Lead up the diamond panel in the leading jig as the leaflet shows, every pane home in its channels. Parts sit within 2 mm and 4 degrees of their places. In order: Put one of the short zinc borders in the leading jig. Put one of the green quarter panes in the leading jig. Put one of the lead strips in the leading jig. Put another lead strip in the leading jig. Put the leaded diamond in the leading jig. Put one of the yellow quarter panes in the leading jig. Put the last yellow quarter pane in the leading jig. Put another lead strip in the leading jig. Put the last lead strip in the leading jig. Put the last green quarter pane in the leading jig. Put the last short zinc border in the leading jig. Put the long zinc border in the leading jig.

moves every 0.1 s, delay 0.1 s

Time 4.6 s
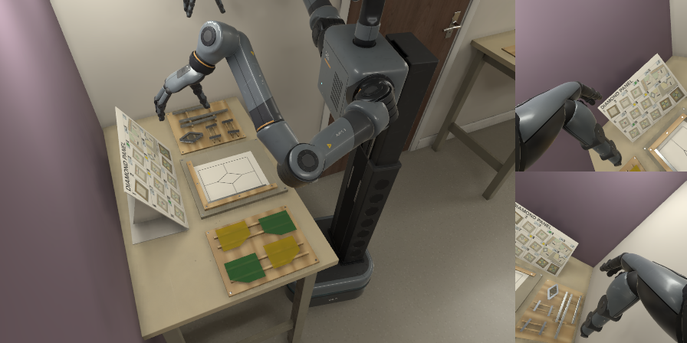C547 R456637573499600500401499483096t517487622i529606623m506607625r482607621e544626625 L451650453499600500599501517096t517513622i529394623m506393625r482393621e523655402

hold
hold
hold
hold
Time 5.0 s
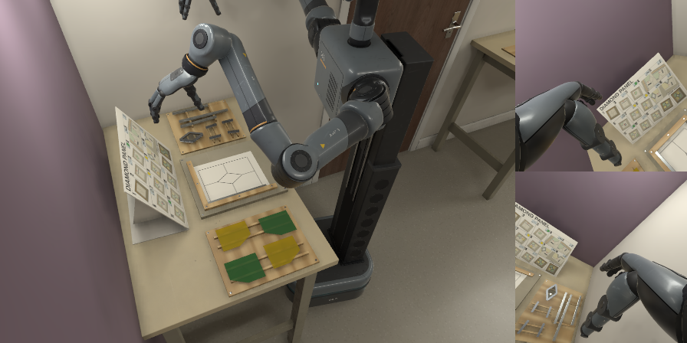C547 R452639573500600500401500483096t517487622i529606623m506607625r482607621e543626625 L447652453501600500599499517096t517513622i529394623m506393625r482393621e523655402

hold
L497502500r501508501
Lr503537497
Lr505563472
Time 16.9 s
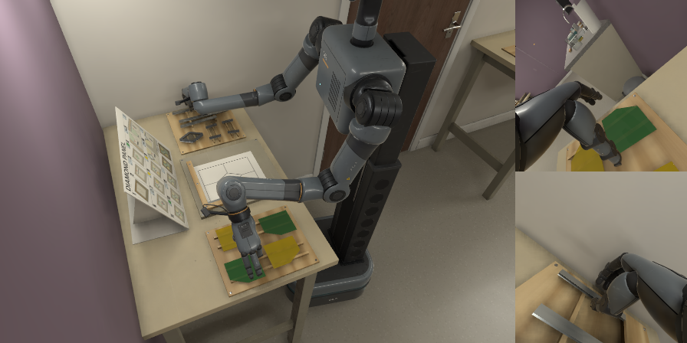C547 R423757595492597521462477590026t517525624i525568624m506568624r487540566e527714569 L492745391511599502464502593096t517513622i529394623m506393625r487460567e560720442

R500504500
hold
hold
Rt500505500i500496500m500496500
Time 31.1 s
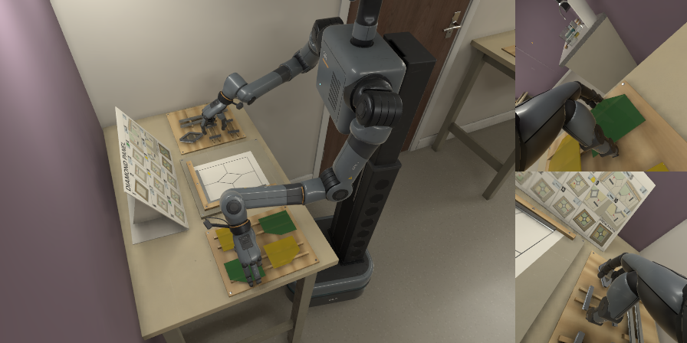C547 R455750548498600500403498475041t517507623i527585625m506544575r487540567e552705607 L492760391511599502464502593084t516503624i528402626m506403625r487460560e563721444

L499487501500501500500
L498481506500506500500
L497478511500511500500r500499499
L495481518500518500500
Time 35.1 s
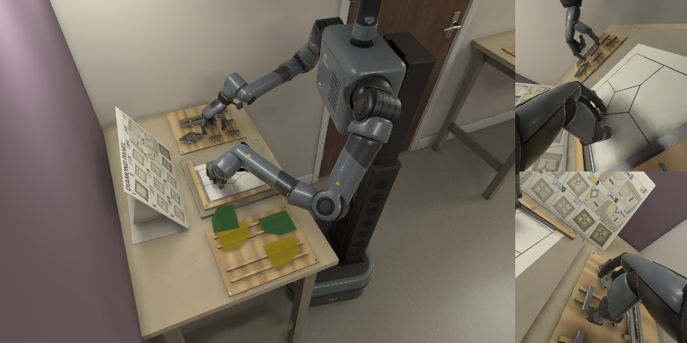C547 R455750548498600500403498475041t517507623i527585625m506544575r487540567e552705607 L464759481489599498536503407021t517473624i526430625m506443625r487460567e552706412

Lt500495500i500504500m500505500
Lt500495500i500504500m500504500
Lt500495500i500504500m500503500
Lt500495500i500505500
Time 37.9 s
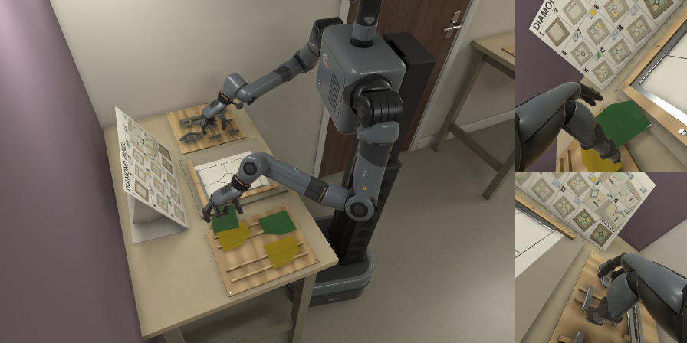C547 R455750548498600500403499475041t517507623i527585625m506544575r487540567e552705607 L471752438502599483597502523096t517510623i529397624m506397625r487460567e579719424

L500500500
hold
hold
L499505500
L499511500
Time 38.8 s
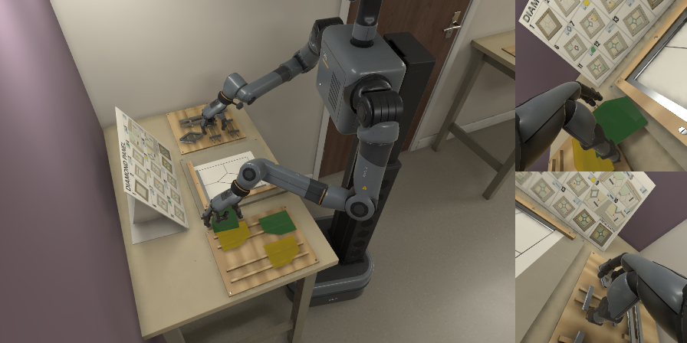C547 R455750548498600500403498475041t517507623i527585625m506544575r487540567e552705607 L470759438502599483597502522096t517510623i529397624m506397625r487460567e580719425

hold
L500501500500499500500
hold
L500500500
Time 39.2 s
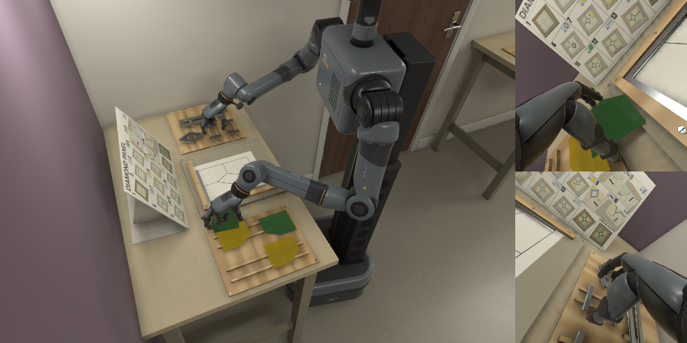C547 R455750548498600500403498475041t517507623i527585625m506544575r487540567e552705607 L470761438502599483597502523096t517510623i529397624m506397625r487460567e580720425

Lt500494501i500504501m500502500
Lt500492501i499506501m500504500
Li499506500
Lt500495500m500504500
Lt500501500i500498500m500504500
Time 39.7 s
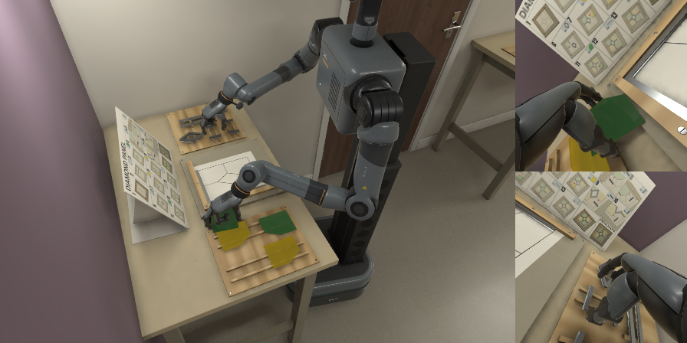C547 R455750548498600500403498475041t517507623i527585625m506544575r487540567e552705607 L470761438502599483597502523087t517504623i528402624m506400625r487460567e580720425

Lm500504500
Lt500492501i500506501m500502500r500500499
Lt500483502i499511501m500504500r500500497
Lt501476501i499512501m500507500
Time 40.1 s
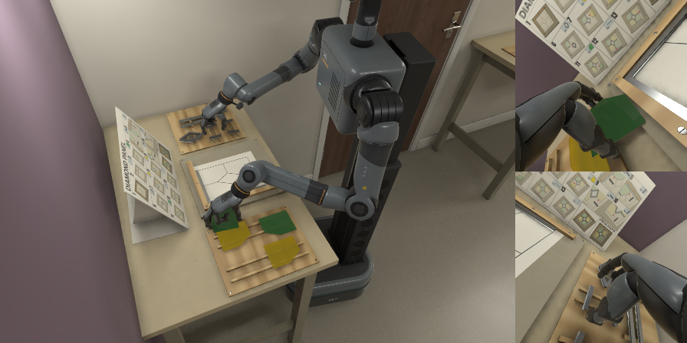C547 R455750548498600500403498475041t517507623i527585625m506544575r487540567e552705607 L470761438502599483597502523085t516503624i528403625m506402625r487460566e580720425

Lt501479501m500509500r500500497
Lr500500497
Li499511501r500500497
Lr500500497
L500499500
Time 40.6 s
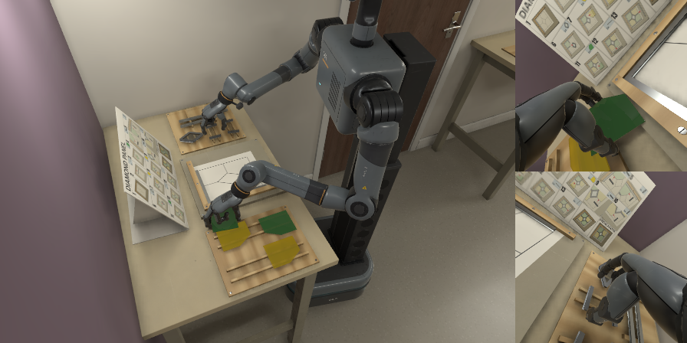C547 R455750548498600500403498475041t517507623i527585625m506544575r487540567e552705607 L470761438502599483597502523083t516502624i528403625m506402625r487460561e580720425

L500498500r500500497
L500495500
L500492500
L500489500t502481501r500499498
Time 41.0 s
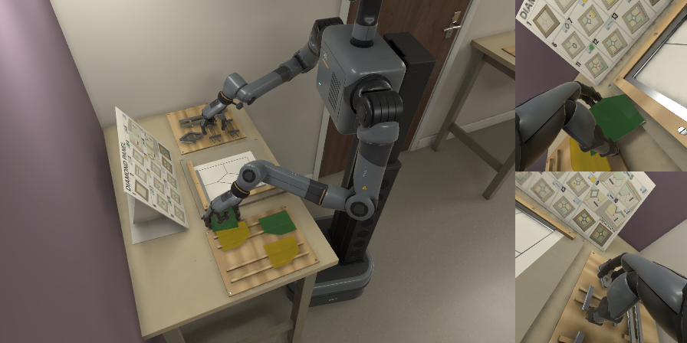C547 R455750548498600500403499475041t517507623i527585625m506544575r487540567e552705607 L470759438502599483597502523083t516502624i528403624m506402625r487460558e579719425

L500486499
L501487499
L500490499r500498499
L500495499
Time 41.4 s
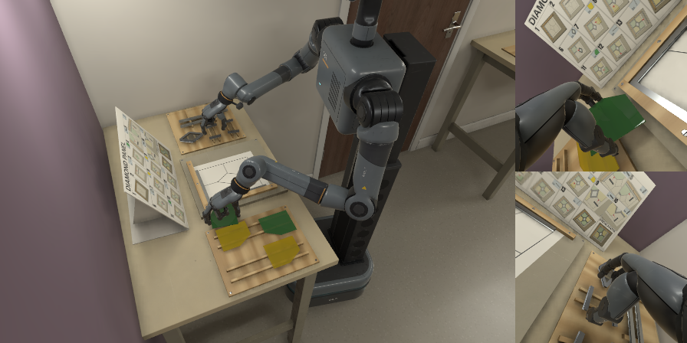C547 R455750548498600500403498475041t517507623i527585625m506544575r487540567e552705607 L471754438502599483597502523083t517502624i528403624m506402625r487459557e579719424

hold
hold
L500497503500503500500
L499495506500506500500
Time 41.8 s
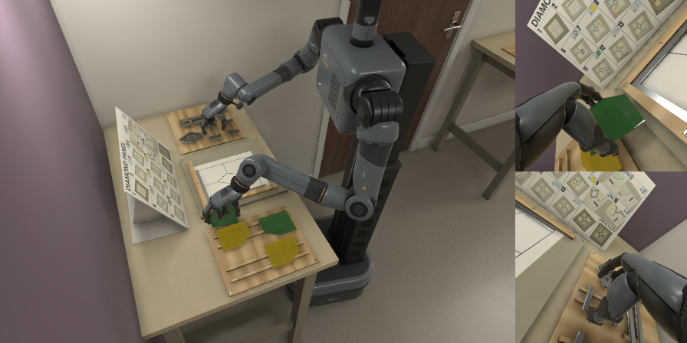C547 R455751548498600500403499475041t517507623i527585625m506544575r487540567e552705607 L470753438502599483597502523083t517502624i528403624m506402625r486457556e579719424

L498492512500511500500
L497491518501517500500
L496491524502523500500e496493484
L496494527502526500500
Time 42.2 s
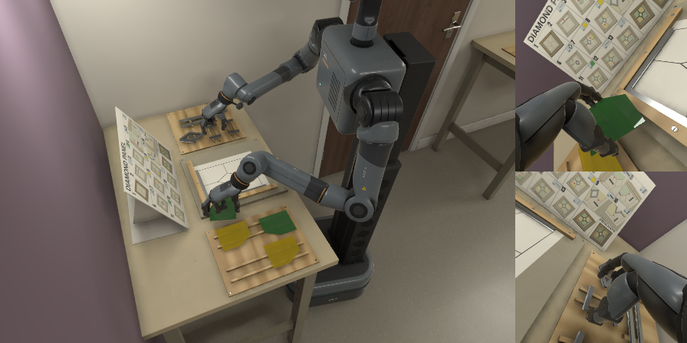C547 R455750548498600500403498475041t517507623i527585625m506544575r487540567e552705607 L469750444499599483600502503083t517502624i528403624m506402625r486457556e577717420

L495496528501527500500
L495498528502527500500
L495499528502527500500
L496500527502527500500
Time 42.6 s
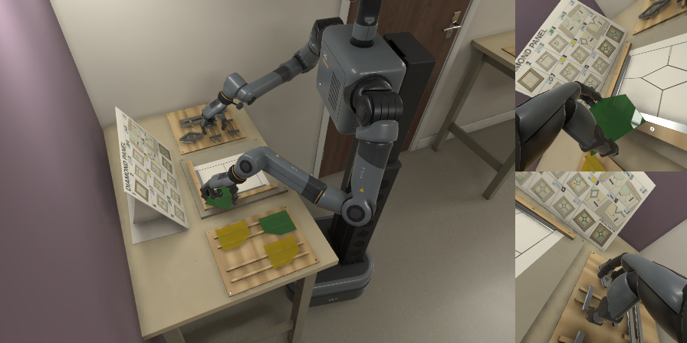C547 R455750548498600500403498475041t517507623i527585625m506544575r487540567e552705607 L468749456493599487593502464083t517502624i528403624m506402625r486457556e572714414

L496500527502528499500
L495500527502527499500
L494501527502527499500
L494503528502527499500
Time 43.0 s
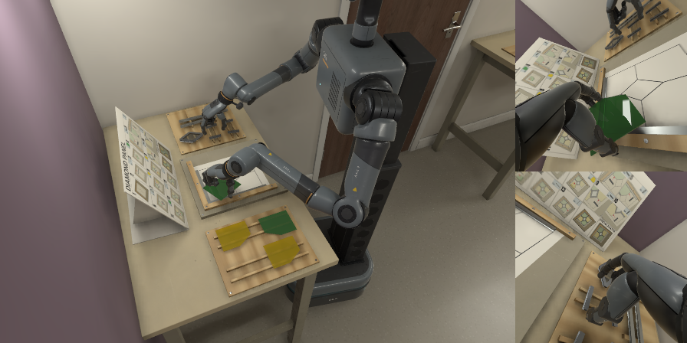C547 R455750548498600500403498475041t517507623i527585625m506544575r487540567e552705607 L466749468490599492571502430083t517502624i528403624m506402625r486457556e563709409

L494505525501525499500
L496508521501522499500
L497511516501516499500
L498513510501510500500
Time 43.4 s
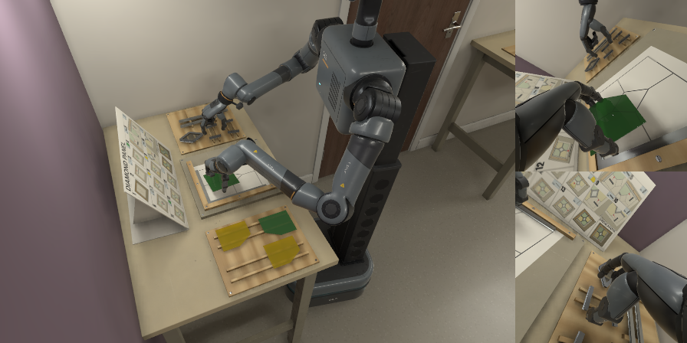C547 R455751548498600500403498475041t517507623i527585625m506544575r487540567e552705607 L464752478489599497542502409083t517502624i528403624m506402625r486457556e552705410

L500513506501505500500
L501512502
L501509500
L500506500
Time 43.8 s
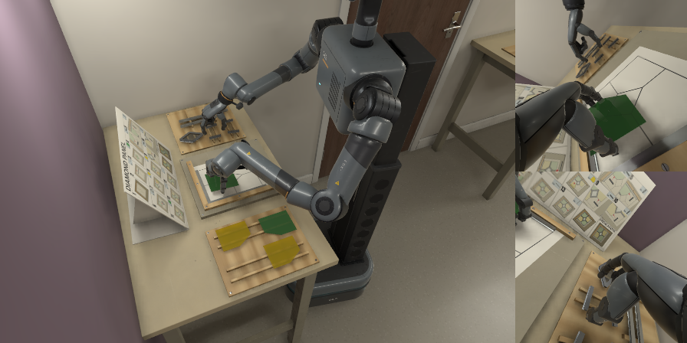C547 R455750548498600500403498475041t517507623i527585625m506544575r487540567e552705607 L464757480489599498536502407083t517502624i528403624m506402624r486457556e551706411

hold
hold
hold
Lt500491501i500506501m500504500
L501500500t500501500i500501500m500501500
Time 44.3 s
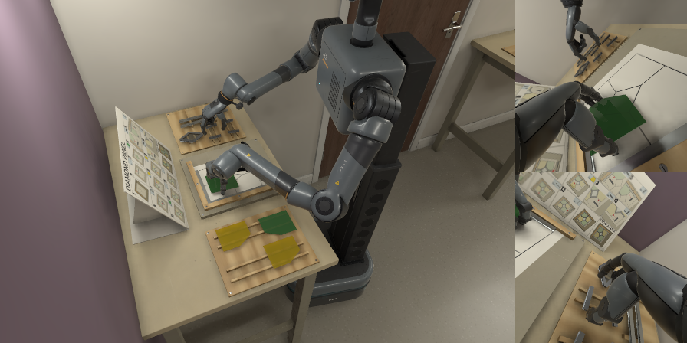C547 R455751548498600500403498475041t517507623i527585625m506544575r487540567e552705607 L464758480489599498537502407083t517502624i528403624m506402624r486457556e551706412

Li500499500m500499500
Lt500501500i500498500m500498500
Lt500501500i500497500m500497500
Lt500502500i500497500m500497500
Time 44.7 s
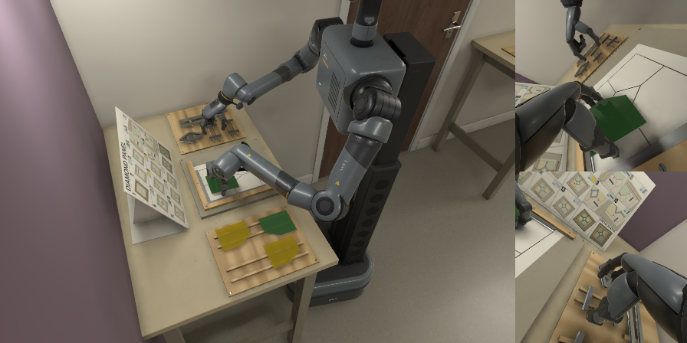C547 R455750548498600500403499475041t517507623i527585625m506544575r487540567e552705607 L464759480489599498537502407088t516505623i528401624m506400624r486457556e552706412

Lt500505500i500496500m500495500r500502504
Li500498500m500498500r500503506
Lm500499500r500502507
Lr500501506
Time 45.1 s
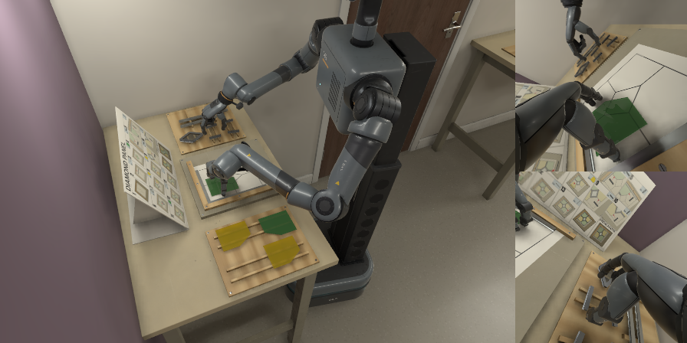C547 R455750548498600500403498475041t517507623i527585625m506544575r487540567e552705607 L464759480489599498537502407096t516509623i529397624m506396625r487459560e552706412

Lr500500505
L500499499501500500500
L499497499505499500500
L499493498510498500500
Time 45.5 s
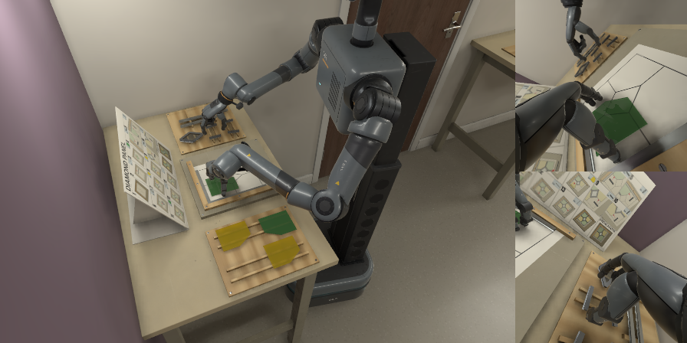C547 R455751548498600500403498475041t517507623i527585625m506544575r487540567e552705607 L464758480489599500537504407096t516509623i529397624m506396624r487460566e552706411

L498490497513496499500
L497488498515493499500
L495490506514488499500
L494494516510482498500
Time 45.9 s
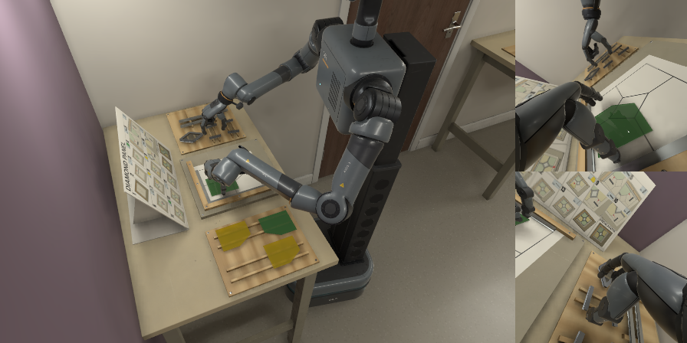C547 R455750548498600500403499475041t517507623i527585625m506544575r487540567e552705607 L463754481489598518545521413096t516509623i529397624m506396624r487460566e557708411

L492497523506478498500
L492498527504475498500
L491499529503474497500
L491500530503474498500
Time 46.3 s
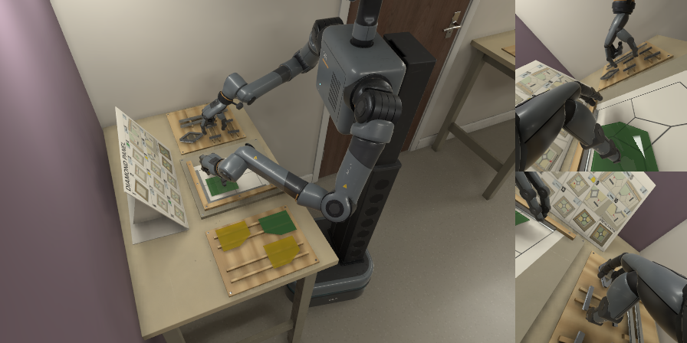C547 R455750548498600500403499475041t517507623i527585625m506544575r487540567e552705607 L459752491486596523571526435096t516509623i529397624m506396624r487460566e562716424

L492500526503477499500
L495500519502483499500e507509533
L498500511501490500500e502503514
L499500504e500501504
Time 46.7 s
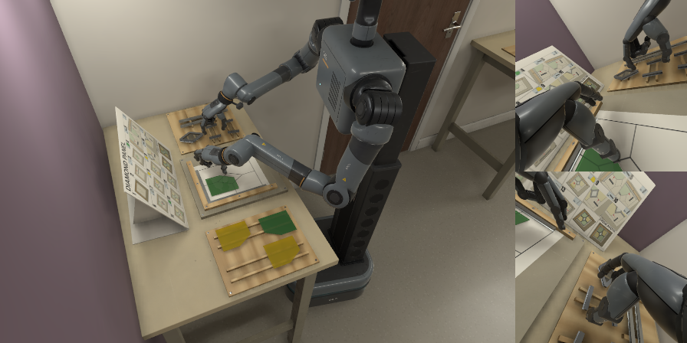C547 R455750548498600500403498475041t517507623i527585625m506544575r487540567e552705607 L456752500483596523588526459096t516509623i529397624m506396624r487460566e565721438

Le500500501
L500500500
hold
L500502500
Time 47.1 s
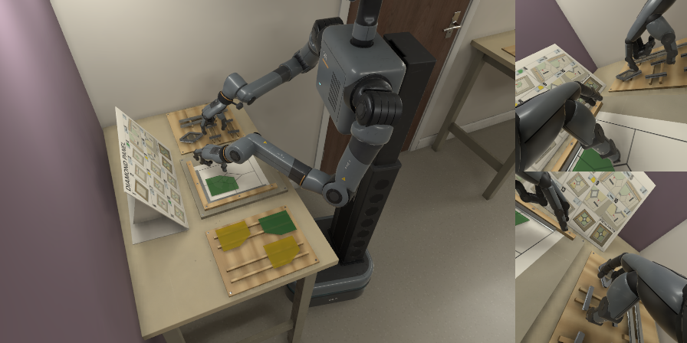C547 R455750548498600500403498475041t517507623i527585625m506544575r487540567e552705607 L456752501482596523588526461096t516509623i529397624m506396624r487460566e565721439

L499504499e497499495
L498506497e496498493
L497507493e498498494
L498507490e500498493
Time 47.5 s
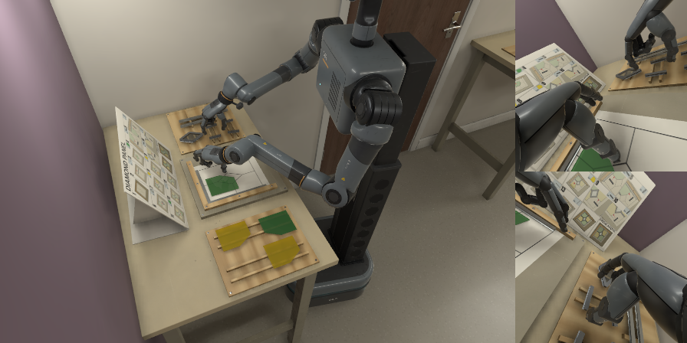C547 R455750548498600500403498475041t517507623i527585625m506544575r487540567e552705607 L455754500482596523588526461096t516509623i529397624m506396624r487460566e564720437

L498504486
L498502484
L498500483
L498500485
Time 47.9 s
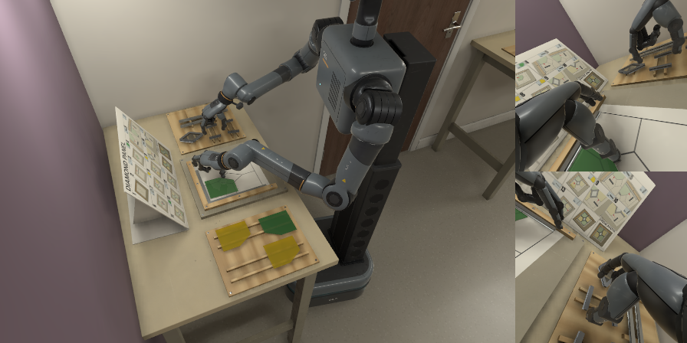C547 R455750548498600500403498475041t517507623i527585625m506544575r487540567e552705607 L454756494482596523588526461096t517509623i529397624m506396624r487460566e564719432

L498500488
L498500492
L498500494
hold
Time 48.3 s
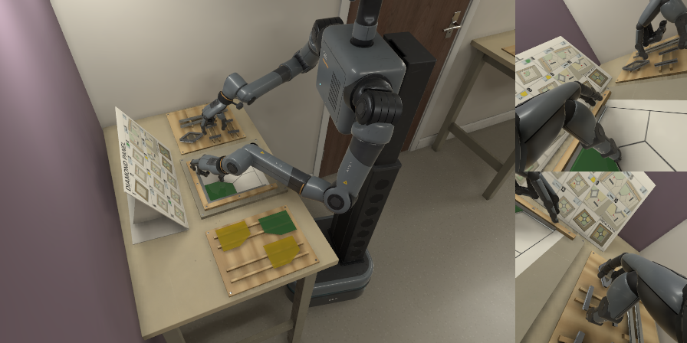C547 R455751548498600500403498475041t517507623i527585625m506544575r487540567e552705607 L453756490482596523588526461096t519509623i529397624m506396624r487460566e564719430

L500500498499500500500t497502499
L500500500t496502499
L501499503t495502499
L501495505500500500500
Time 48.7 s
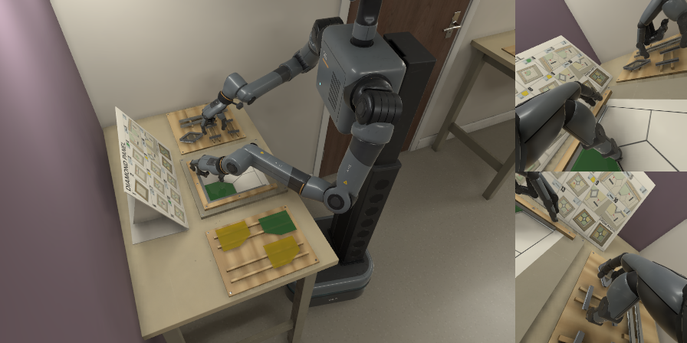C547 R455750548498600500403498475041t517507623i527585625m506544575r487540567e552705607 L453756490482596522588526461096t519509623i529397624m506396624r487460566e564719431

L501487507t496502499
L501482506t499501499
L501482504t501500500
L501488502t502499501
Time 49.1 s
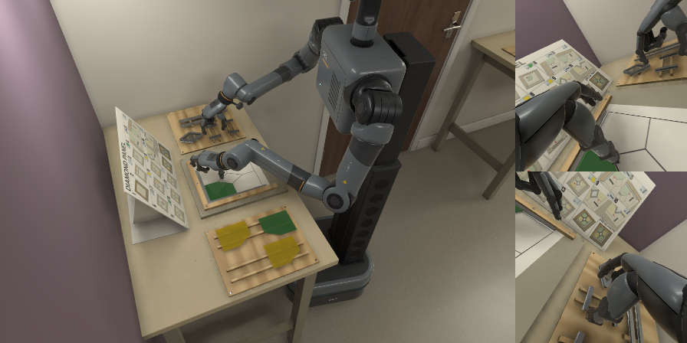C547 R455750548498600500403498475041t517507623i527585625m506544575r487540567e552705607 L454750492481596522589526462096t515510622i529397624m506396624r487460566e564719431

L500494501
hold
hold
hold
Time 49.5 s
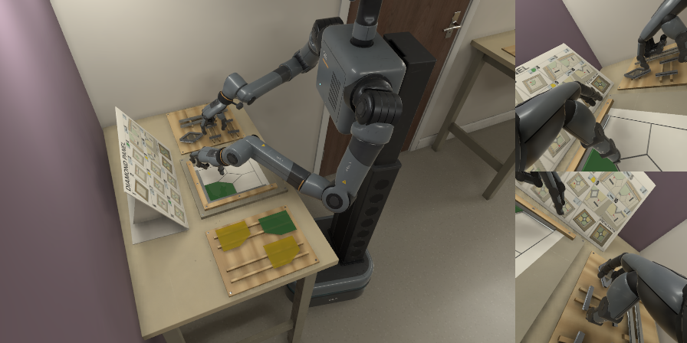C547 R455750548498600500403499475041t517507623i527585625m506544575r487540567e552705607 L454748493482596522588526461096t516510623i529397624m506396624r487460566e563719431

L502500494499502500500
L505500485498505499500
L510500471496509498500
L514501460495512498500
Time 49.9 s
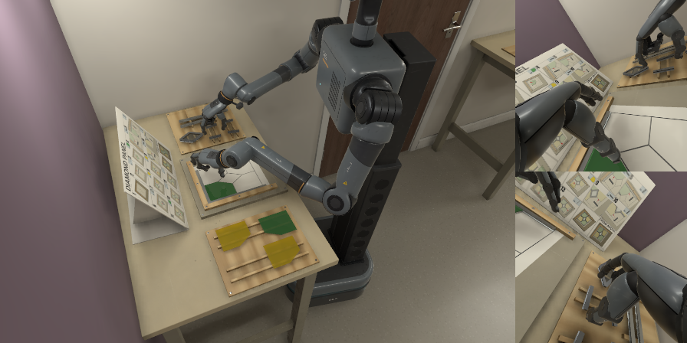C547 R455751548498600500403498475041t517507623i527585625m506544575r487540567e552705607 L456748486484597520586524454096t517509623i529397624m506396624r487460566e563716424

L518501450494515498500
L520501445493517498500
L521500443492518499500
L521501444492518499500
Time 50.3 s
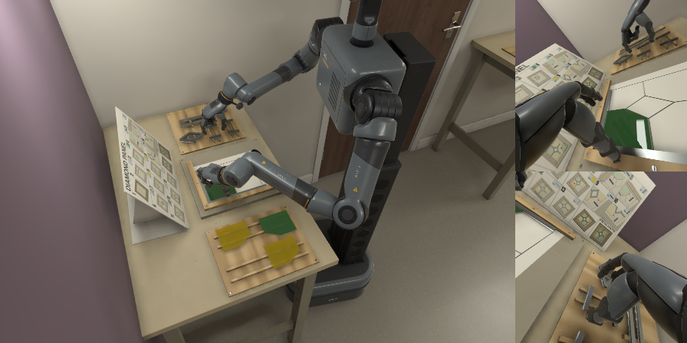C547 R455750548498600500403498475041t517507623i527585625m506544575r487540567e552705607 L464749464490599513573516433096t517509623i529397624m506396624r487460566e567704402

R501505501 L522501442492518499500
R501510501 L522502442493518500500e514469472
R501515501 L522504443493518501500
R501517500 L521505448493517501500
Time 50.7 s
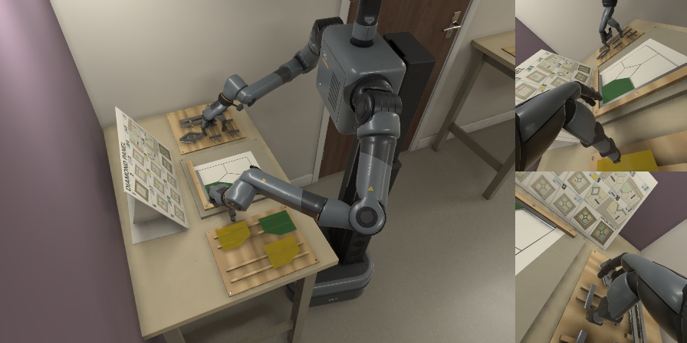C547 R455754548499600500403499475041t517507623i527585625m506544575r487540567e553706606 L474750439490599504552509415096t517509623i529397624m506396624r487460566e573691389

R501514500 L517505458494514500500
R501509500 L513506467495510500500
R500504500 L509506479497507500500
L505504488498504500500
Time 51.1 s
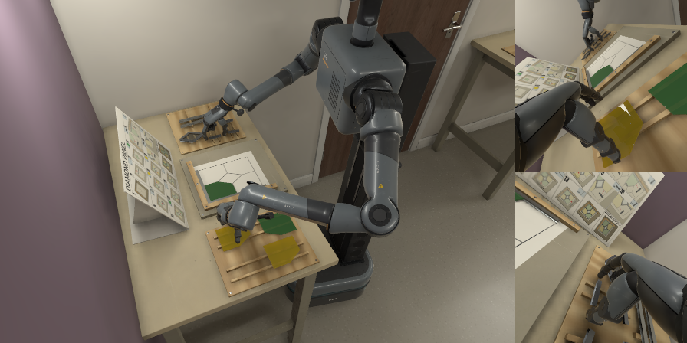C547 R455759548499600500403499475041t517507623i527585625m506544575r487540567e554707605 L479752424489599499538503407096t517509623i529397624m506396624r487460566e576685386

L502502494
R500500501
hold
hold
R500500500t500501500i500496500
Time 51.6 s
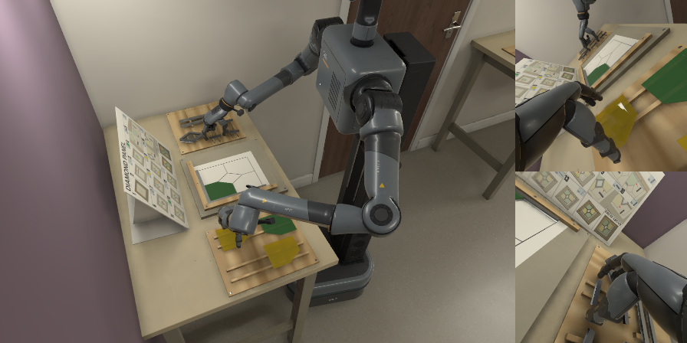C547 R455759548498600500403498475041t517507623i527585625m506544575r487540567e554707605 L480753422489599498536502407096t517509623i529397624m506396624r487460566e576685386

Rt500504500i500494500
hold
Ri500495500
Rt500503500i500495500
Rt500503500
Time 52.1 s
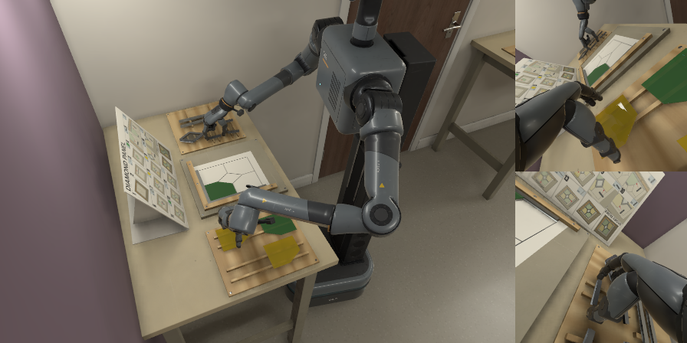C547 R455759548498600500403499475034t517510623i526579625m506544575r487540567e554707605 L480753422489599498536502407096t517509623i529397624m506396624r487460566e576685386

Ri500495500
Rt500501500i500499500
Rt500504500i500495500m500500498r500500498
Rt500506500m500500497r500500497
Rt500508499i499493499m500500497
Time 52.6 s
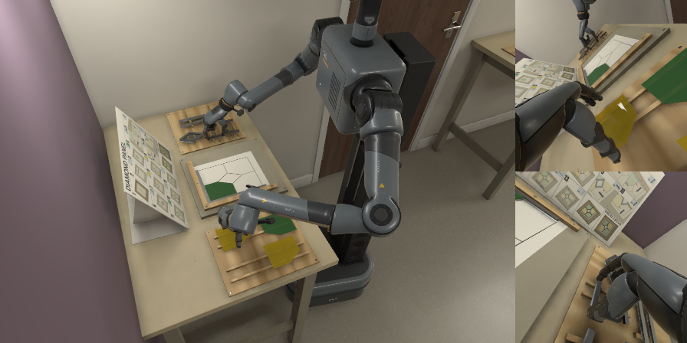C547 R455759548498600500403498475032t517511624i526576625m506544574r487540566e554707605 L480753422489599498536502407096t517509623i529397624m506396624r487460566e576685386

Rm500500497r500500497
Ri499493499m500500497r500500497
Rt501507500m500500497
Rt502507500m500500497r500500497
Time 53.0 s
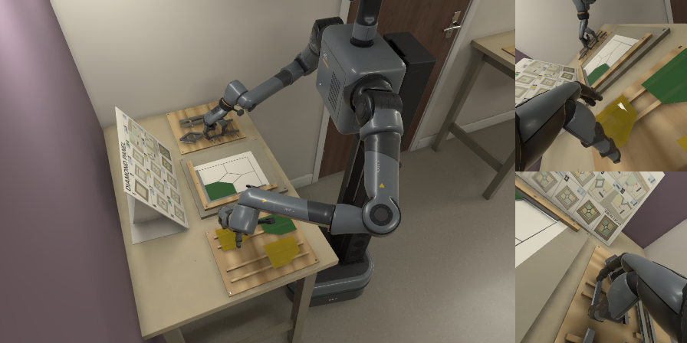C547 R455759548498600500403498475030t516512623i526575625m506544570r487541562e554707605 L480753423489599498536502407096t517509623i529397624m506396624r487460566e576685386

R500499500
R500498500m500500497r500501498
R500494499
R501489497500498500500
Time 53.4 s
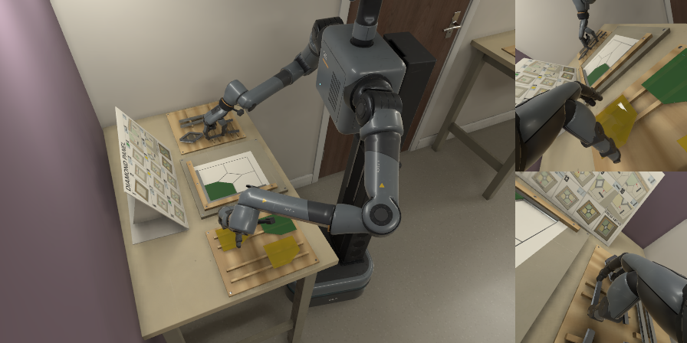C547 R455758548499600500403499475030t517512623i526575625m506544567r487541559e553706605 L480753423489599498536502407096t517509623i529397624m506396624r487460566e576685386

R504483489500492500500m500501499r500501499
R509479479500486500500
R512480470500479500500
R514485463500474499500
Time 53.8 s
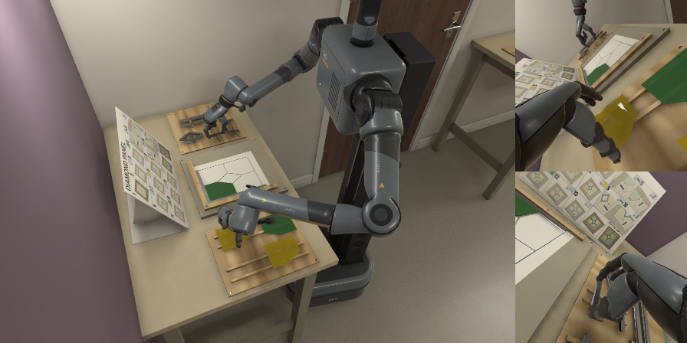C547 R458751542498600500408498461031t517512623i526575625m506545565r487542558e550703608 L480753423489599498536502407096t517509623i529397624m506396624r487460566e576685386

R516492458500471500500
R517499457500471500500
R517501457499470499500
R516500456499470499500 L500500500
